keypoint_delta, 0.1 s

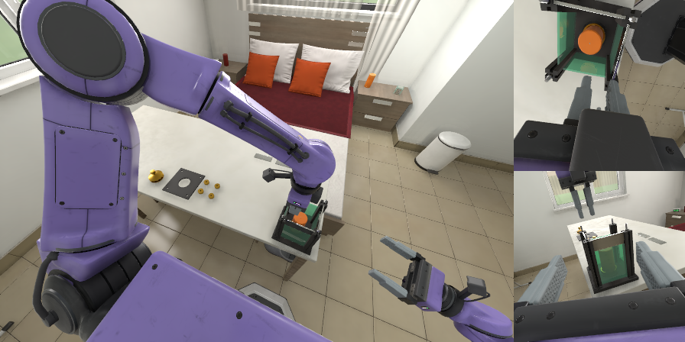R 330 500 115, -77 -4 63, 63 0 77, 94. L 115 465 245, 2 100 5, -42 5 -91, 23. Base. Camera 689, 0 77 63, 100 0 0

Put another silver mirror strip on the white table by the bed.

R500500500 L515525473496498489496502489 B500500500
